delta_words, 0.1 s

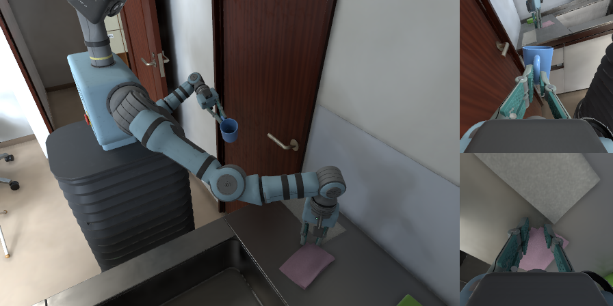R 238 717 514, 0 100 5, 94 2 -33, 29. L -31 638 1030, 50 34 -79, -86 26 -43, 10. Camera 745, 0 62 78, 100 0 0

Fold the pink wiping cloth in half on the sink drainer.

R down 1 tipaway 0 L right 0 tipaway 0 close 10
